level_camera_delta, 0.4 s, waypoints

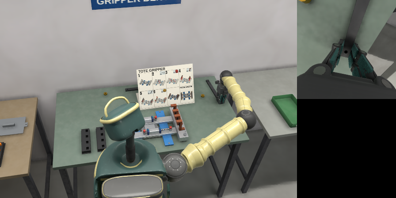R 573 1546 1654, 1 100 0, 97 -1 24, 24. Base. Camera 1568, 1 68 73, 100 -2 0

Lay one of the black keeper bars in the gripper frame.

R501452498500500501491 B500500500
